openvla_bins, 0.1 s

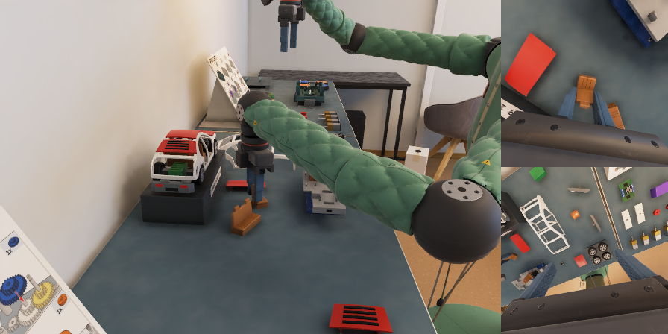R 121 -381 1334, 0 93 38, 32 -36 88, 110. L 11 64 1038, 0 93 38, 40 35 -85, 29. Camera 1336, 1 -93 -38

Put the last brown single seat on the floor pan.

128 128 128 128 128 128 255 128 128 128 128 128 128 46
